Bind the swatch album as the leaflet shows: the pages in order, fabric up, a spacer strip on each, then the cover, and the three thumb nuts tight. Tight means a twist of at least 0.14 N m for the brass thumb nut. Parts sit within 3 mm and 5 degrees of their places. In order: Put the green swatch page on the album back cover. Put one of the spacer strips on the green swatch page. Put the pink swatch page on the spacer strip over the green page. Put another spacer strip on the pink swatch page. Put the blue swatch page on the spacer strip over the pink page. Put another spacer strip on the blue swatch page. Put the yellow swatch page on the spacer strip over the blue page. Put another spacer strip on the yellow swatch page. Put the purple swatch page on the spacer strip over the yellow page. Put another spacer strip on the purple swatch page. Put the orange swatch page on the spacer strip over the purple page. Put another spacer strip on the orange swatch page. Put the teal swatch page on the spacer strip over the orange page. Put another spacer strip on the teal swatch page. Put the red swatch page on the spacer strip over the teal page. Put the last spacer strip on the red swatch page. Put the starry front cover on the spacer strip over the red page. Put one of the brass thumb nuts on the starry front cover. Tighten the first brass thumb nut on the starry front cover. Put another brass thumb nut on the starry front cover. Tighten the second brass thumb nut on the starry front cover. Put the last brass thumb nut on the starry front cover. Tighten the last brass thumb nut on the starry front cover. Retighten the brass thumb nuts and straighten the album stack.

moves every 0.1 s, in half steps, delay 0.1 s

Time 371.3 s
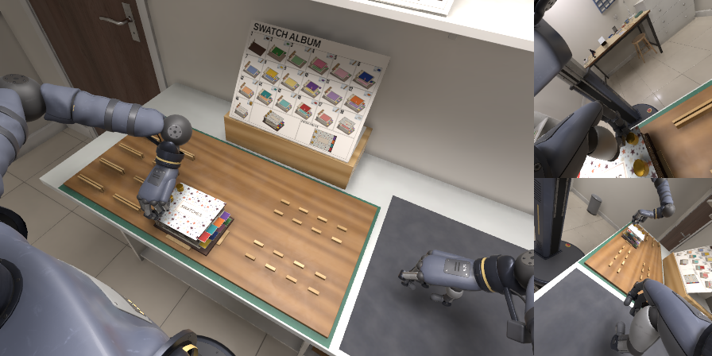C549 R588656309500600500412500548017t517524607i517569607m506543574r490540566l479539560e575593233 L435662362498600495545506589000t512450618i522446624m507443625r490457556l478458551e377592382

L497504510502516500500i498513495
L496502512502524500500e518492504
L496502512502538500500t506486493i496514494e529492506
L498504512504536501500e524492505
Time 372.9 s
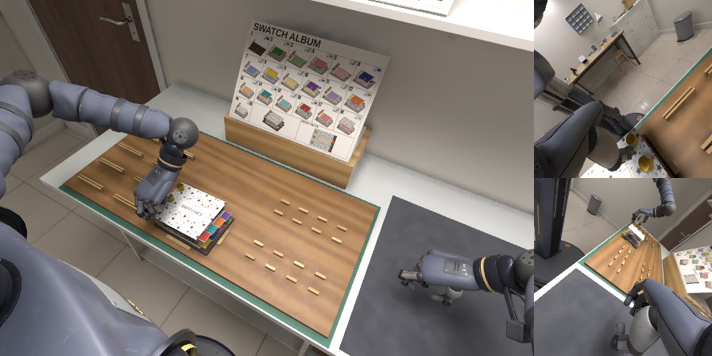C549 R588656309500600500412500548017t517524607i517569607m506543574r490540566l479539560e575593233 L434661364497600496566505575035t515481624i524432626m506431626r490460566l478460557e382591383

L500484500t500491500
L498490500t500488500
Lt499492499
L500500502
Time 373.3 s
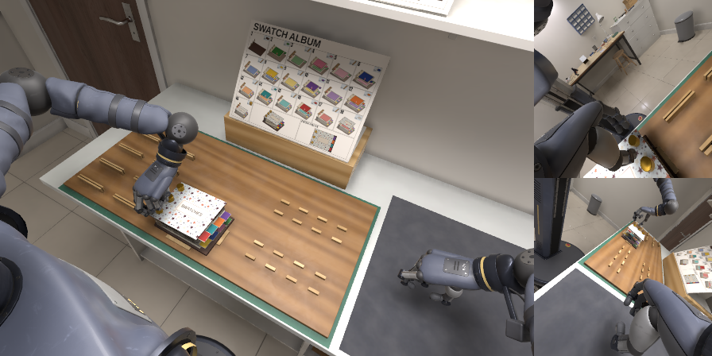C549 R588656309500600500412500548017t517524607i517569607m506543574r490540566l479539560e575593233 L434658364497600496565505575032t516478625i524431626m506431626r490460566l478460559e381589383

Ll501501500
Li500501500m500501500
L500500498500494500500t500495499i499503499m500503499r500500499
L500500500500486500500t500498500i500501500m500501500r500500499
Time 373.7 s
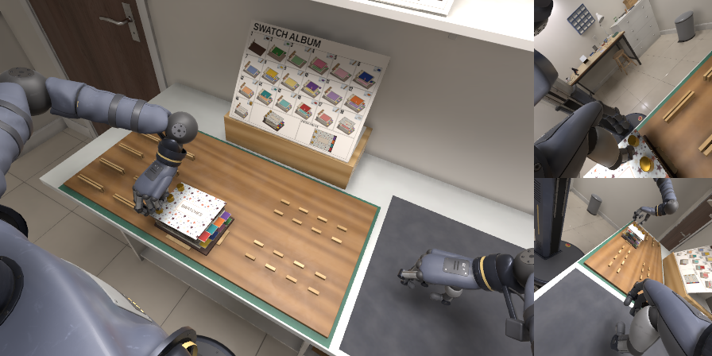C549 R588656309500600500412500548017t517524607i517569607m506543574r490540566l479539560e575593233 L434658364497600496565505575029t515475624i524432626m506431625r490460566l479461559e381589383

L500502500500474500500t500495499i500503499m500503499
L500502500502468500500t500501500i500499500m500499500r500500501
L498502500502466500500
L498500500500464498500t500502501
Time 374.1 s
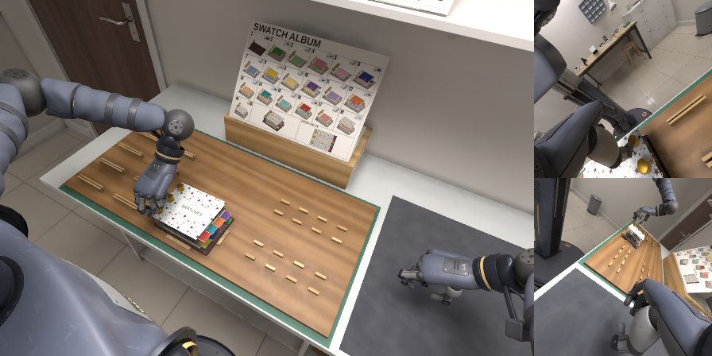C549 R588656309500600500412500548017t517524607i517569607m506543574r490540566l479539560e575593233 L434658364497600496549505587024t515472624i524434625m506433625r490460566l479461559e376590382

L498500502500464498500e471498492
L500500502500464500500
L500502502500464500500
L500502502500464500500
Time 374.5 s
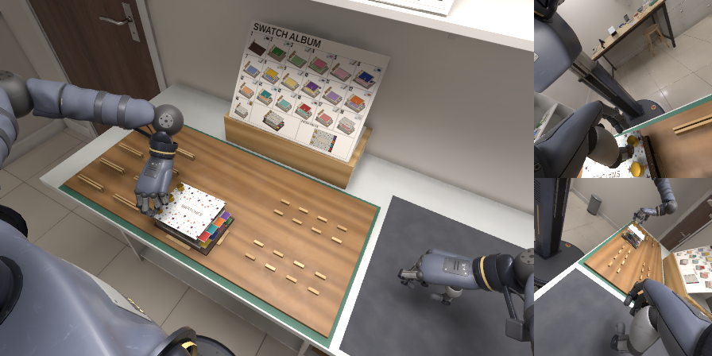C549 R588656309500600500412500548017t517524607i517569607m506543574r490540566l479539560e575592233 L434658365499600496527504596026t515473625i523433625m506432625r490460567l479461559e371590381

L500500502502464500500
L498500502502464500500e467496488
L498502500500466498500
L500504500500468498500
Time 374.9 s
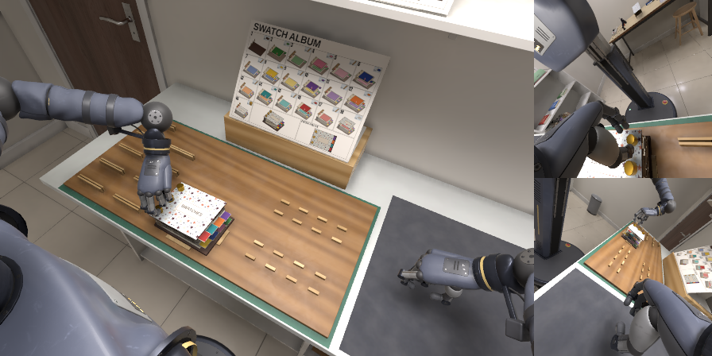C549 R588656309500600500412500548017t517524607i517569607m506543574r490540566l479539560e575592233 L434658365499600497500503600026t515473625i523433625m506432625r490460567l479461559e365590378

L500508500500476500500
L500514500500486500500
L500518500
L500518500
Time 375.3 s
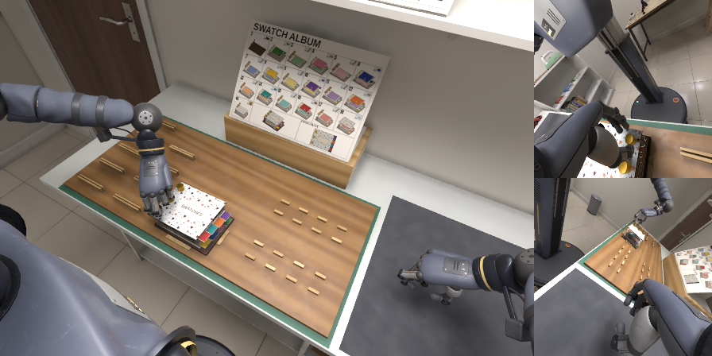C549 R588656309500600500412500548017t517524607i517569607m506543574r490540566l479539560e575592234 L434661365500600497481503598026t515473625i523433625m506432625r490460567l479461559e360591376

L500512500
L500508500
hold
hold
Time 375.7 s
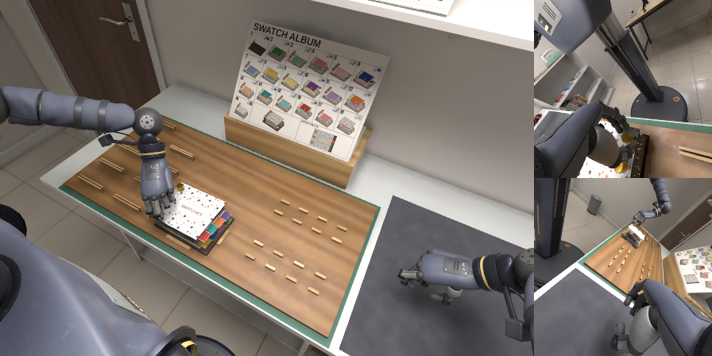C549 R588656309500600500412500548017t517524607i517569607m506543574r490540566l479539560e575592234 L434663365501600497481503598026t515473625i523433625m506432625r490460567l479461559e361592376

hold
Lt500494500i500504500m500504500
L498500502500498500500
Lt500494500i500504500m500504500
L498500500500502500500t500495499i500504500m500504500
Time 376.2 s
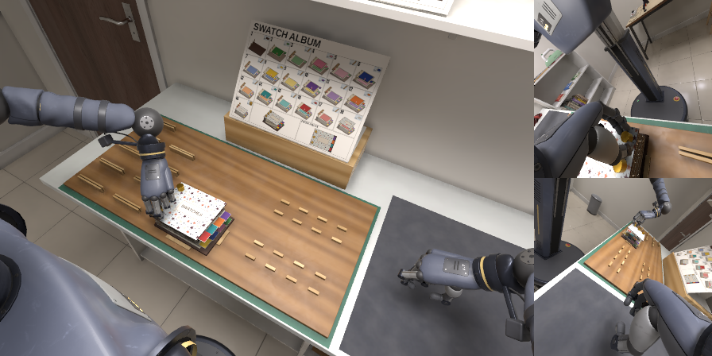C549 R588656309500600500412500548017t517524607i517569607m506543574r490540566l479539560e575592234 L434663365501600497481503598018t515469625i523436625m506436625r490460567l479461559e360592376

L500500498500518500500t500500499i500504500m500504500e521492511
L502500498500536500500i500504500m500504500
L504498499500544500500i500504500m500505500
L504498499500544500500t500493498i500502499m500502499r500500499
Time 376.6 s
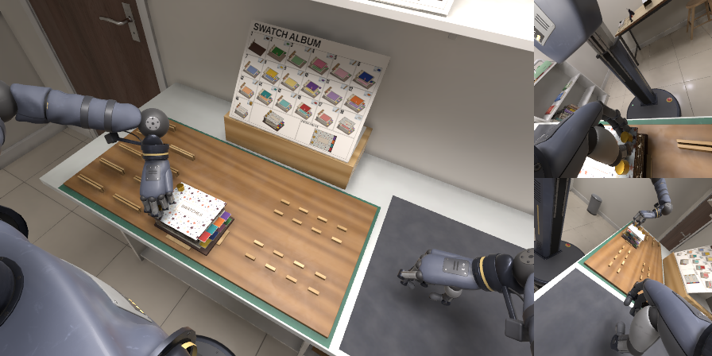C549 R588656309500600500412500548017t517524607i517569607m506543574r490540566l479539560e575593233 L434663365500600496498504600015t515470624i524439625m506440625r490460567l479461559e364591378

L502500500500544500500t502480494i499507497m500505497r500500497l500499498
L500500500500544500500t503471489i497513495m499510495
L500500498500544500500t503471488i497514494m499511494r500500497l501500497
L500498498500540500500i497515494m500512494r500500497l501500498
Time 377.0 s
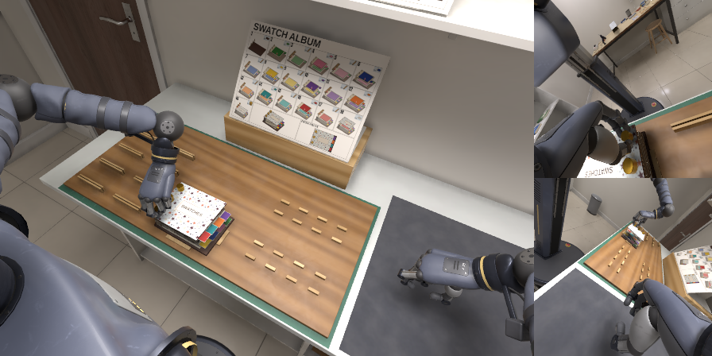C549 R588656309500600500412500548017t517524607i517569607m506543574r490540566l479539560e575593233 L435663365499600496535504594009t517465624i523439625m505443624r490460564l479461557e374592381

L498498498502524500500t500473488i498517494m500510495r500500497l501500498
Lt498473488r500500497l500500498
L498498500500502502500r500500497l500500498
hold
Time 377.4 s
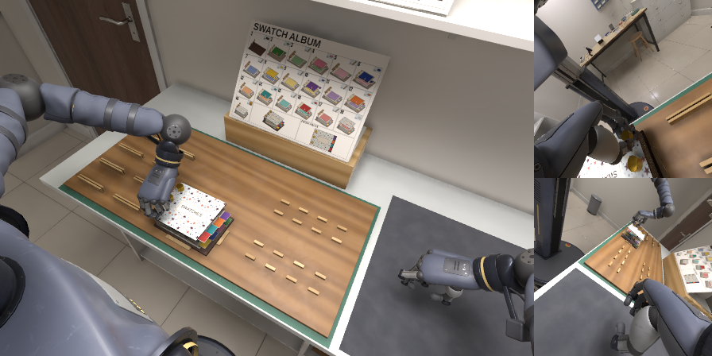C549 R588656309500600500412500548017t517524607i517569607m506543574r490540566l479539560e575593233 L435663365498600497545503589009t519465624i525439625m505444624r490460560l479461554e377592382

Lt496473488m500508496r500499497l500499498
L498498500500502500500
L496498499500516500500e512490504
L496498497500532500500t496473488r499499499l500499499
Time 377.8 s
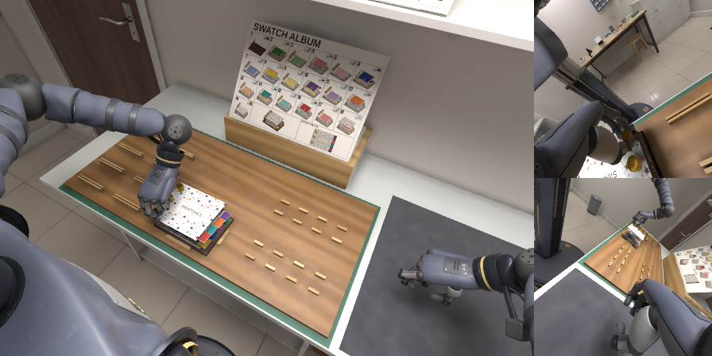C549 R588656309500600500412500548017t517524607i517569607m506543574r490540566l479539560e575593233 L435663365498600497549504587009t519465624i525439625m505443624r490459557l479460552e378592382

L498498498500538500500
L496498497500538500500
L496498499500530500500t495473488r500499499l500499499
L496498499500520500500
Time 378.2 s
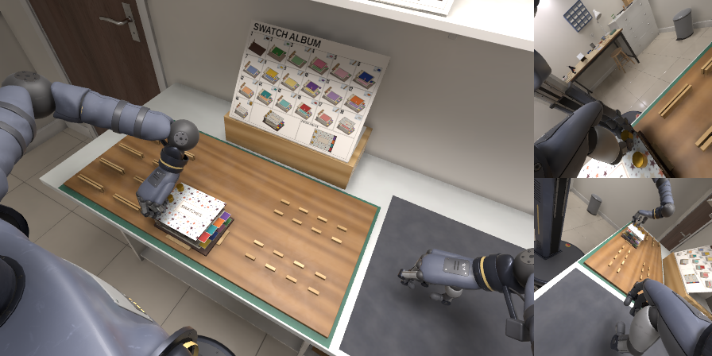C549 R588656309500600500412500548017t517524607i517569607m506543574r490540566l479539560e575593233 L435663365498600498568503573009t519465624i525439626m505443624r490458557l478459552e382591383

L496498499500516500500
L496498499500514500500
L496498499500514500500t494473488i496517493r500499499
L496498499500512500500
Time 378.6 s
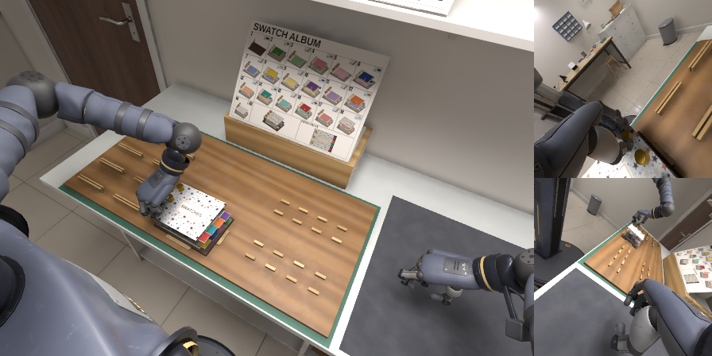C549 R588656309500600500412500548017t517524607i517569607m506543574r490540566l479539560e575593233 L435663365498600498576503565009t518465624i525439626m505443624r490458556l478458551e384591384

L498500500500496500500
hold
hold
Lt504477491i497517493m501509497
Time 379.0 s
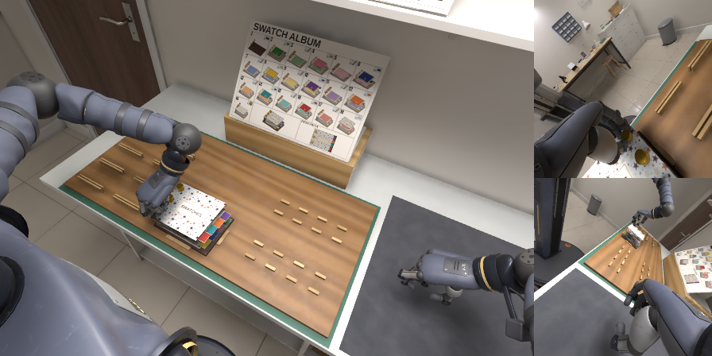C549 R588656309500600500412500548017t517524607i517569607m506543574r490540566l479539560e575593233 L435664365498600498575503566003t509461622i524441625m505445623r490457555l478458551e384592383

Li497518493
L498496502500498500500t503485495i498511496m500505498
L495496507502490500500t505504501i499500500m499498500
L495494509502486500500t505507502i499497500m499496500
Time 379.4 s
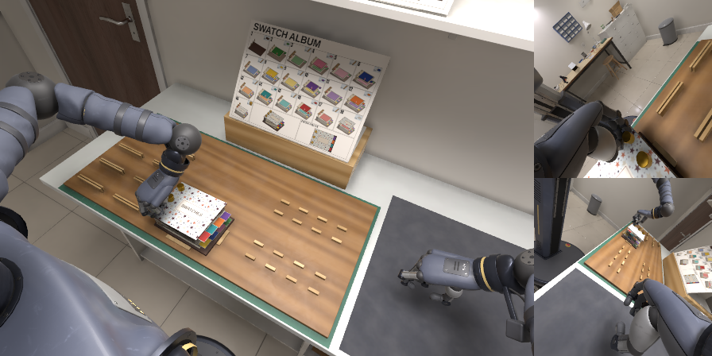C549 R588656309500600500412500548017t517524607i517569607m506543574r490540566l479539560e575593233 L434663364498600497574504567000t503456620i525443625m506447623r490457555l478458551e384592383

Lt506508502i500496500m499495500
L497496508500496500500t506507502i500495500m499495500
L497494506t507509502i500493500m500493500r500501502l500501501
L497490504t510511502i500493500m501491501r500503503
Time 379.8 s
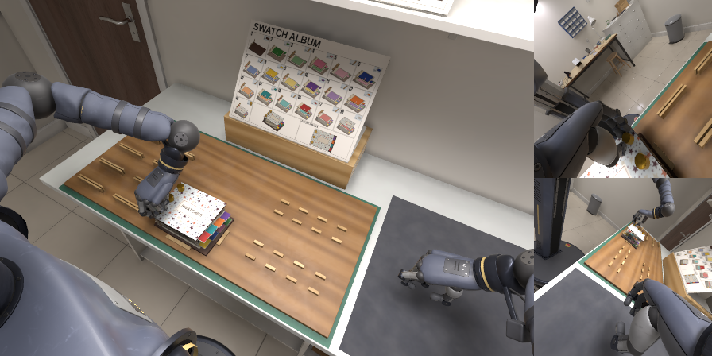C549 R588656309500600500412500548017t517524607i517569607m506543574r490540566l479539560e575593233 L434662365497600497571504571012t505466622i524438625m504441623r490457555l478458551e382592383

L498484502t511511502m501492502r500501505l501502505
L500482500t507507501r500501503l500501503
L500482498t502501501m501497501r500501507l501501506
L500486500r500501505
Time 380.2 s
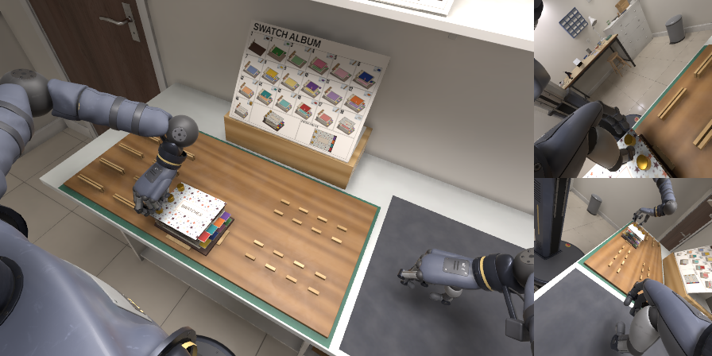C549 R588656309500600500412500548017t517524607i517569607m506543574r490540566l479539560e575593233 L434659365498600497570504571030t516477624i524432625m505432625r490459560l478460555e381590383

L500492500t499498500r500500504l501501504
Lr500500502
hold
hold
L502500502500492500500i499499501m500501500
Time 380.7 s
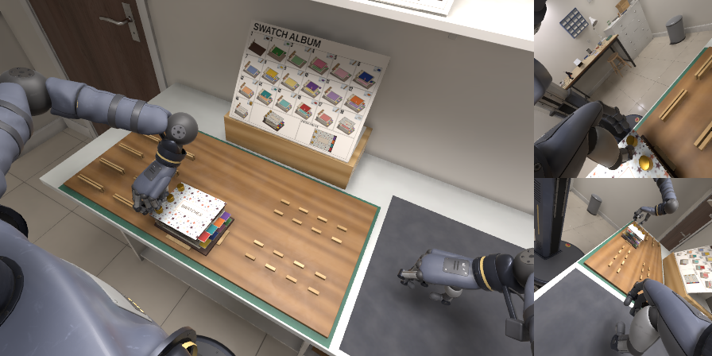C549 R588656309500600500412500548017t517524607i517569607m506543574r490540566l479539560e575593233 L434658365498600497570504571029t515475624i524432625m506431625r490460566l479461559e381589383

L503500504500484500500t500494499i499502500m500503499r500500499l500500499
L503502508500476500500t500499500i500502500m500501500r500499500l500500501
L505502511500468500500t500494499i500503499m500503499r500500499l500500499e484494498
L507502511500464500500t500502500i500500501m500500501r500500501l500500501e484494498
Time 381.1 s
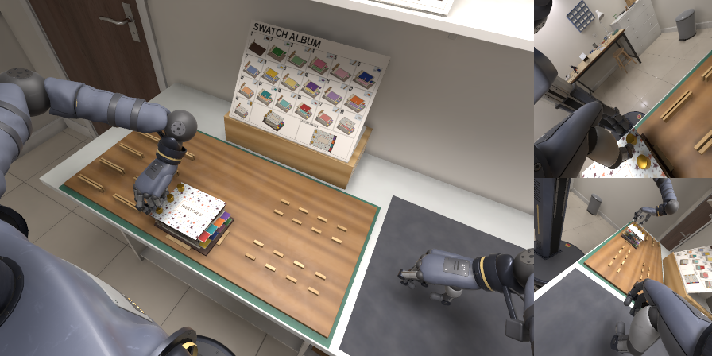C549 R588656309500600500412500548017t517524607i517569607m506543574r490540566l479539560e575593233 L434658366498600497560504580024t515472624i524433625m506433625r490460566l479461559e379589383

L506500513502464500500i500499500e480504495
L506500513500464500500t500503501e482502496
L507500511500464500500e482498496
L507502511500464500500
